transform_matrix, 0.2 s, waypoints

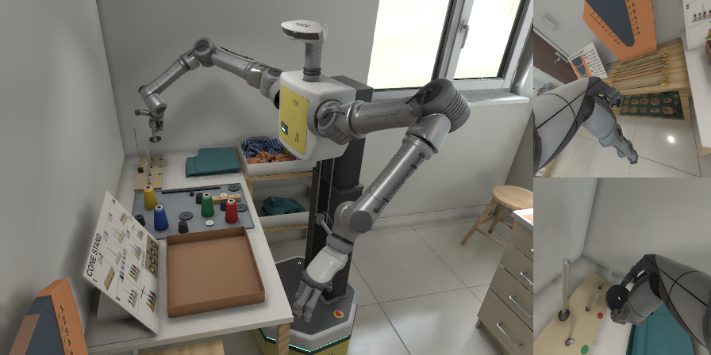R 552 -644 188, 10 -2 -100, -22 -98 0, 32, tips 13 18 134, 17 84 135, 7 48 73, -11 45 65. L 378 618 214, 0 0 -100, -92 -40 0, 104, tips 9 10 133, 25 -112 135, 6 -113 135, -11 -113 131. Base. Camera 784 1188 948, -37 -79 -49, -91 42 2
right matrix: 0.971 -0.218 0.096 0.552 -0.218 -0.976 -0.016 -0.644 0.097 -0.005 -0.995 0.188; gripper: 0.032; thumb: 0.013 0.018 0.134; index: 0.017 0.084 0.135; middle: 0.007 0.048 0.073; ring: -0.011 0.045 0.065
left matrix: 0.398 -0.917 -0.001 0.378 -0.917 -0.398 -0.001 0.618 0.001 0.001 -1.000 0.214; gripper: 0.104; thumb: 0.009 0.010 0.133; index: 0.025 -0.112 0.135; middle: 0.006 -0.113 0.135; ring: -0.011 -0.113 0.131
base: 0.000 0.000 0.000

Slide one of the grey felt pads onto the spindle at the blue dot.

right matrix: 0.971 -0.218 0.101 0.562 -0.217 -0.976 -0.023 -0.693 0.104 0.000 -0.995 0.206; gripper: 0.017; thumb: 0.013 0.021 0.133; index: 0.017 0.081 0.135; ring: -0.011 0.045 0.064
left matrix: 0.398 -0.917 -0.001 0.378 -0.917 -0.398 -0.001 0.618 0.000 0.001 -1.000 0.214
